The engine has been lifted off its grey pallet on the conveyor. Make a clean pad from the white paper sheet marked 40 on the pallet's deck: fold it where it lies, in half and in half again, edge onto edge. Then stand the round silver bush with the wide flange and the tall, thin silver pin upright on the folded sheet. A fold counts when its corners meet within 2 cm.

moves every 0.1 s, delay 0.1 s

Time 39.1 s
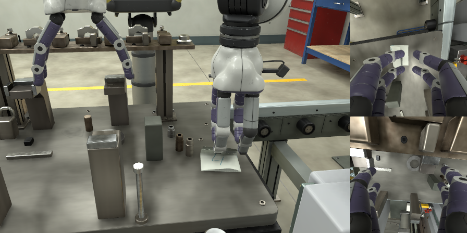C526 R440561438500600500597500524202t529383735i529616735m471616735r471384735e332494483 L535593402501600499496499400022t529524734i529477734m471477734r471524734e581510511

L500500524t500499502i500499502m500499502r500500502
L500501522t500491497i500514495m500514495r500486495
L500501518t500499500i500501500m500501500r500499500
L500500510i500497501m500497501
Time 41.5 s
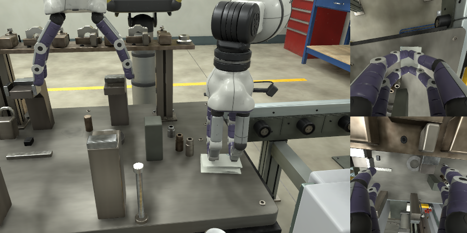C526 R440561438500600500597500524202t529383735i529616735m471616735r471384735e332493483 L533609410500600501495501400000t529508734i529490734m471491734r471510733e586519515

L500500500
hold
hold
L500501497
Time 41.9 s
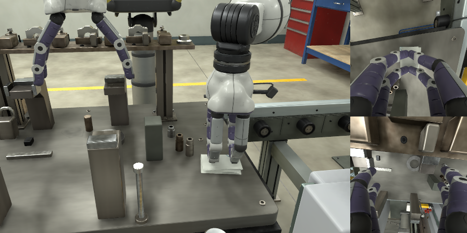C526 R440561438500600500597500524202t529383735i529616735m471616735r471384735e332494483 L533609410500600500496500400000t529508734i529490734m471491734r471510733e586520515

L500501495
L499502493
L499503493
L500503494
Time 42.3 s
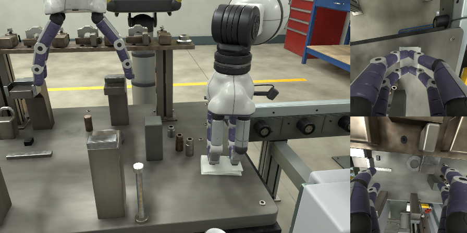C526 R440561438500600500597500524202t529383735i529616735m471616735r471384735e332494483 L533610408500600500496500400000t529508734i529490734m471491734r471510733e584519514

L501503494
hold
hold
L499500500
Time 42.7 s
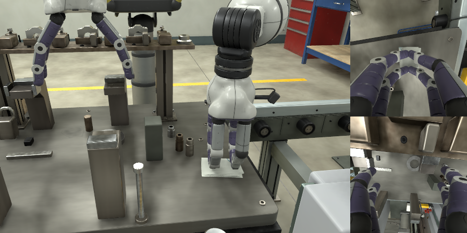C526 R440561438500600500597500524202t529383735i529616735m471616735r471384735e332494483 L533611406500600501496501400000t529508734i529490734m471491734r471510733e580519513

hold
hold
L500501498
L500502496
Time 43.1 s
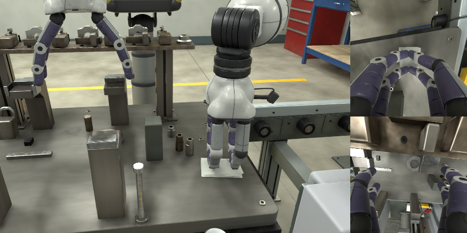C526 R440561438500600500597500524202t529383735i529616735m471616735r471384735e332494483 L533611406500600500496500400000t529508734i529490734m471491734r471510733e581519513

L500503495
L500503496
L500503497
L500504498
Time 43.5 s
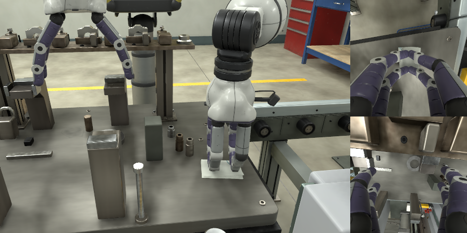C526 R440561438500600500597500524202t529383735i529616735m471616735r471384735e332494483 L533612404500600500496500400000t529508734i529490734m471491734r471510733e578519513

L500504499
hold
hold
L500495500
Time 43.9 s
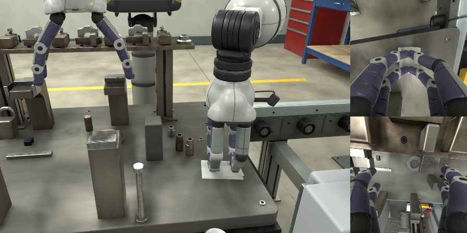C526 R440561438500600500597500524202t529383735i529616735m471616735r471384735e332494483 L533612403501600500496500400000t530508734i529490734m471491734r471510733e577519512

L500485500
L500476501
L500471504
L501469508e514492502
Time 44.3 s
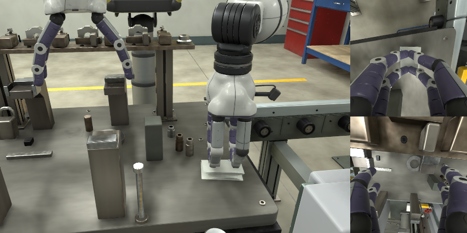C526 R440561438500600500597500524202t529383735i529616735m471616735r471384735e332494483 L533607404500600499496499400000t529508734i529490734m471491734r471510733e579517512

L501471511
L501474512
L501480510
L500488506
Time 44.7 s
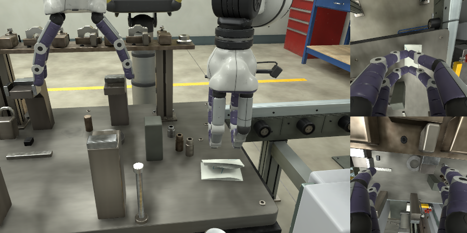C526 R440561438500600500597500524202t529383735i529616735m471616735r471384735e332494483 L533594407501600498496498400000t529508734i529490734m471491734r471510733e587513514

hold
hold
Lt500478488i500534482m500532483r500469483
Lt500484491i500526487m500524488r500477488
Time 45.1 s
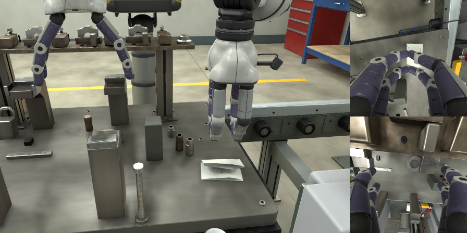C526 R440561438500600500597500524202t529383735i529616735m471616735r471384735e332494483 L533592409500600499496499400000t529508734i529490734m471491734r471510733e588512514

Lt500490494i500517491m500515492r500485492
Lt500496497i500508496m500507496r500494496
L499508500t500500499i500501499m500500499r500500499
L498517501m500500499r500500499
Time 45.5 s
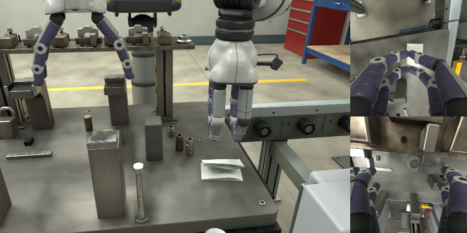C526 R440561438500600500597500524202t529383735i529616735m471616735r471384735e332494483 L533592409500600500496500400000t529510734i529490734m471490733r471511733e588512514

L497525501t500499499i500501499
L497526500
L498523500m500501500r500499500
L499519499
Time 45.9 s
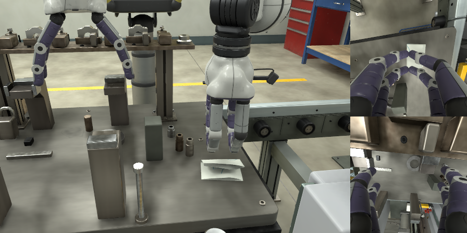C526 R440561438500600500597500524202t529383735i529616735m471616735r471384735e332494483 L532601409500600501496501400000t529511733i529489734m471489733r471512733e586516514

L500515497t500504500i500497501m500496501r500505501
L499512496t500501501i500499501m500499501r500501501
L499511496t500501501m500500501
L500509494i500502501
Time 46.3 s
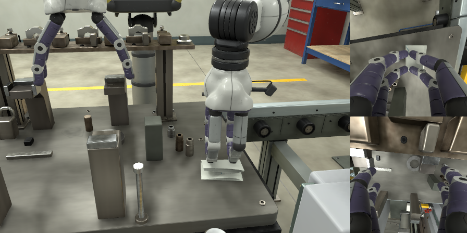C526 R440561438500600500597500524202t529383735i529616735m471616735r471384735e332494483 L532608408500600501496501400001t529513734i529487735m471487734r471515734e583519514

L500507493t500498500i500503500m500503500r500498500
L500505492t500497500i500504500m500504500r500497500
L499505492t500497500i500505499m500504500r500497500
L500505492t500496500i500505499m500505500r500496500
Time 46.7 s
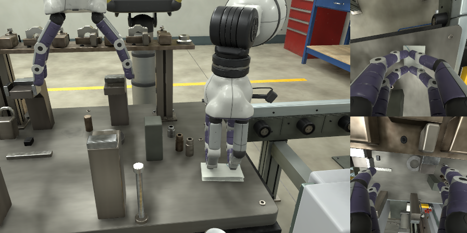C526 R440561438500600500597500524202t529383735i529616735m471616735r471384735e332494483 L532610405500600501496501400000t529512735i529489735m471489735r471513735e579519513

L500506493t500495499i500505499r500495499
L500506495t500494499r500494499
L500506498m500504499r500494499
Lt500494499i500505499r500493499
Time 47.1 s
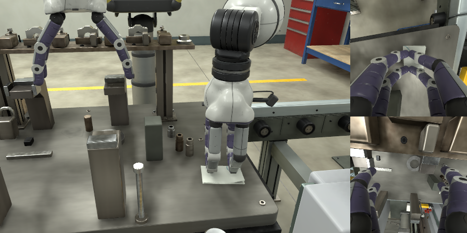C526 R440561438500600500597500524202t529383735i529616735m471616735r471384735e332494483 L532611403500600501496501400000t530510736i529490736m471491736r471512736e575519512

Lt500490496i500514494m500514494r500487494
Lt500479490i500530485m500530485r500471486
Lt500473485i500540478m500539478r500462479
L501499500500498500500t500483490i500528485m500527485r500474485
L501488500500496500500t500508497i500499495m500497495r500502495
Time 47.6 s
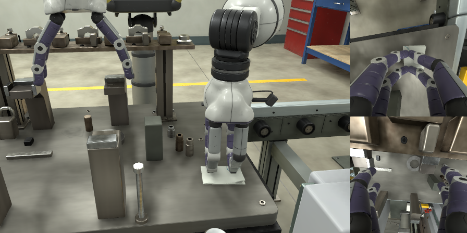C526 R440561438500600500597500524202t529383735i529616735m471616735r471384735e332494483 L532611403500600500496500400000t530509735i529490736m471491735r471510735e575519512

L500475500500494500500t500525499i500473499m500472499r500526499
L500463500500492501500t500522500i500469501m500469501r500531501
L499459502500492501500t500523501i500473502m500473502
L499460504501492500500t500512501m500488501
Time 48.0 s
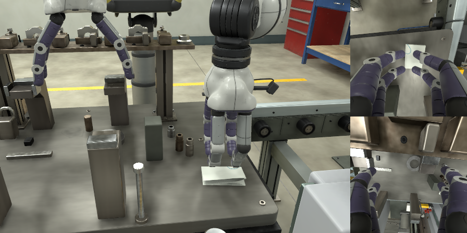C526 R440561438500600500597500524202t529383735i529616735m471616735r471384735e332494483 L532602403500600500504500400034t530530734i529470734m471470734r471531734e578515512

L497458510501494500500i500496500r500503500
L495455515
L493453522
L492452526
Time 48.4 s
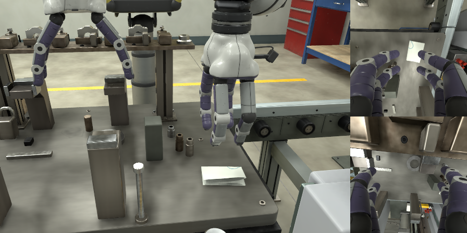C526 R440561438500600500597500524202t529383735i529616735m471616735r471384735e332494483 L530585406500600498513498401057t530541735i529459734m471459735r471542735e585508512

L491452529e516486504
L491452529e512486503
L491453529e511477502
L490451529e511466502
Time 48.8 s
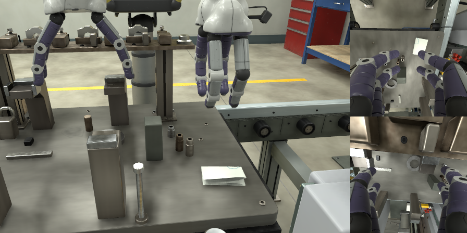C526 R440561438500600500597500524202t529383735i529616735m471616735r471384735e332494483 L527565418501600497512497401057t530542735i529458734m471458735r471542735e594503515

L491451529e510456502
Re500500500 L491452529e510453504
L491454531e511452507
L491457535e513454510
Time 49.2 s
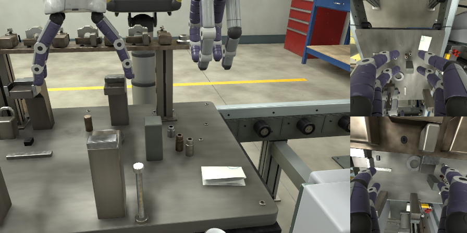C526 R440561438500600500597500524202t529383735i529616735m471616735r471384735e332493483 L523545430501600497512497401057t530542735i529458734m471458735r471542735e601486517

L492464538e515462512
L492472540e513476510
L493482542e514476512
L493488544e515477513
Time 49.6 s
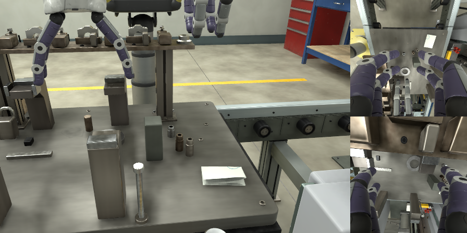C526 R440561438500600500597500524202t529383735i529616735m471616735r471384735e332494483 L520530445501600497512497401057t530542735i529458734m471458735r471542735e608471522

L494492546
L494496546
L495499543
L494500540
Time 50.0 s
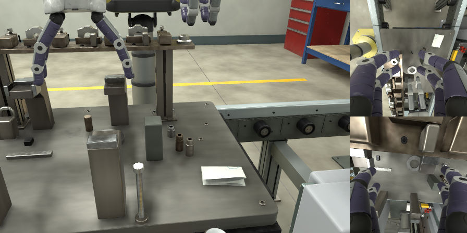C526 R440561438500600500597500524202t529383735i529616735m471616735r471384735e332494483 L517527464501600497512497401057t530542735i529458734m471458735r471542735e615464527

L495506531
L498514519
L500520507
L500520502
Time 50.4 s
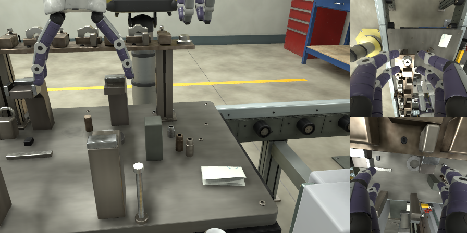C526 R440561438500600500597500524202t529383735i529616735m471616735r471384735e332494483 L516529477500600498512498401057t530542735i529458734m471458735r471542735e620465530

L499513501
hold
hold
hold
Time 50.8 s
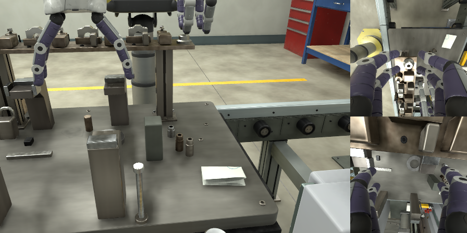C526 R440561438500600500597500524202t529383735i529616735m471616735r471384735e332494483 L515535478500600500512500401057t530542735i529458734m471458735r471542735e620469529

hold
L500505500t500498499i500502499m500503499r500498499
L500510500t500494498i500508498m500509498r500491498
L500513500t500497499i500504499m500505499r500496499
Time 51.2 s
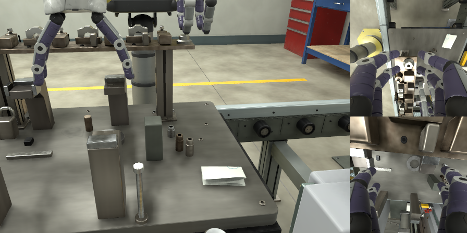C526 R440561438500600500597500524202t529383735i529616735m471616735r471384735e332494483 L515536478500600500512500401055t530540734i529460734m471460734r471540734e620469529

L500513500t500493499i500510498m500510498r500490498
L500512500t500503501i500497501m500496501r500504501
L500512500i500495502
L500507500
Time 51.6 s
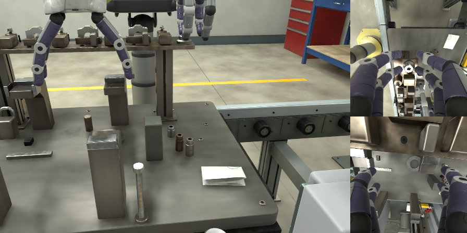C526 R440561438500600500597500524202t529383735i529616735m471616735r471384735e332494483 L515541478500600500512500401047t530537734i529465733m471465734r471536733e620472529

hold
hold
hold
Lt500495500i500506499m500505500r500495500
Lt500489500i500512499m500511500r500489500
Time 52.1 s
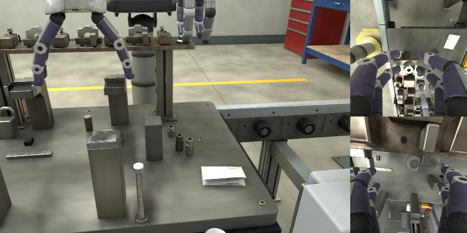C526 R440561438500600500597500524202t529383735i529616735m471616735r471384735e332494483 L515542478500600500512500401054t530540734i529460735m471461734r471540734e621473529

Lt500489500i500512500m500511500r500489500
Lt500489500i500511500m500512500r500489500
Lt500498499i500502499m500503499r500498499
Lt500496498i500507497m500508497r500492497
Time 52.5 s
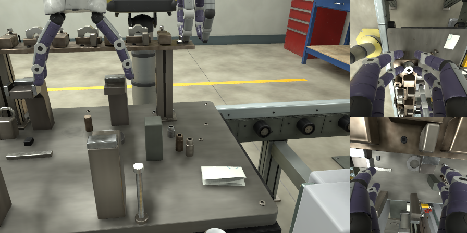C526 R440561438500600500597500524202t529383735i529616735m471616735r471384735e332494483 L515542478500600500512500401029t530527734i529473734m471472735r471529734e621473529

L500501500t500492496i500514494m500516493r500483493
Lt500488496i500519493m500521492r500478492
Lt500491497i500513495m500521492
hold
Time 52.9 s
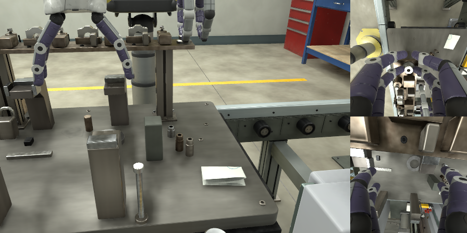C526 R440561438500600500597500524202t529383735i529616735m471616735r471384735e332494483 L515542478500600500512500401005t530518730i529487729m471474733r471527733e621473529

Lt500499499
hold
Lt500502501i500498501m500517494r500483494
Lt500502501i500497501m500516494r500484494
Lt500499499i500501499m500520492r500479492
Lt500498499
hold
hold
Li500501500
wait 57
L500493500
L500486500
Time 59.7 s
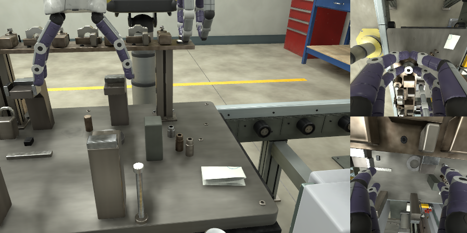C526 R440561438500600500597500524202t529383735i529616735m471616735r471384735e332494483 L515542478500600500512500401000t530515729i529491727m471474733r471527733e621473529

L500481499e498487501
L500481500
L500483500
L500485500
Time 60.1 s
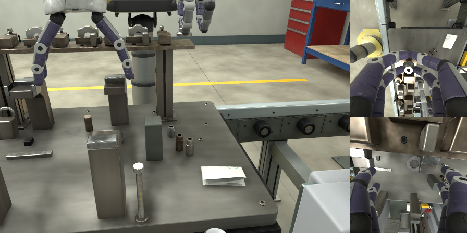C526 R440561438500600500597500524202t529383735i529616735m471616735r471384735e332494483 L515536477500600500512500401000t530515729i529491727m471474733r471527733e620469530

L500490500
L500496500
hold
hold
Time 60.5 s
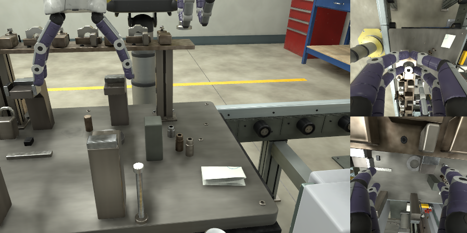C526 R440561438500600500597500524202t529383735i529616735m471616735r471384735e332494483 L515532478500600500512500401000t530515729i529491727m471474733r471527733e620467530

hold
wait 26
L502499490
L505499479
L507499467
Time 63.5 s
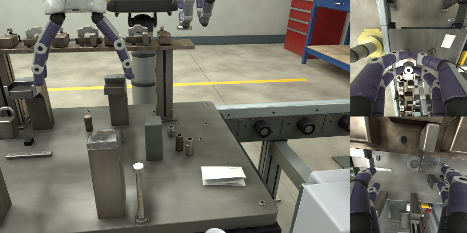C526 R440561438500600500597500524202t529383735i529616735m471616735r471384735e332494483 L516532476500600500512500401000t530515729i529491727m471474733r471527733e619467529

L509499458
L510500453
L512504450
L513511451
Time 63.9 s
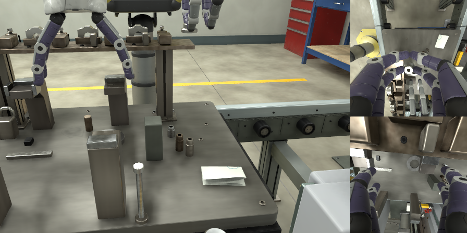C526 R440561438500600500597500524202t529383735i529616735m471616735r471384735e332494483 L519531460500600502512502401000t530515729i529491727m471474733r471527733e614468526

L514518453
L514525458
L515532462
L516536466
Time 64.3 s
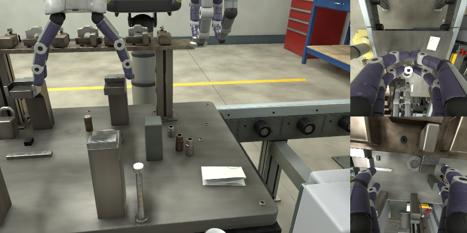C526 R440561438500600500597500524202t529383735i529616735m471616735r471384735e332494483 L525538441499600503512503401000t530515729i529491727m471474733r471527733e607472521

L516538468
L516539468
L515539469
L515539469
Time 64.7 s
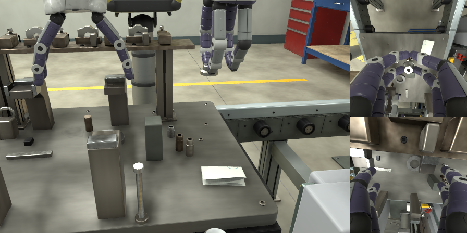C526 R440561438500600500597500524202t529383735i529616735m471616735r471384735e332494483 L531554427499600503512503401000t530515729i529491727m471474733r471527733e603480518

L515539469
L515539468
L515539469
L514537470
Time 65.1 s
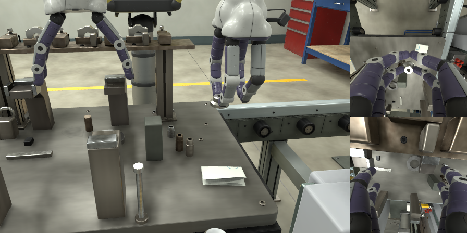C526 R440561438500600500597500524202t529383735i529616735m471616735r471384735e332494483 L537570414499600503512503401000t530515729i529491727m471474733r471527733e596488515

L513537473
L509534478
L505532484
L503530487
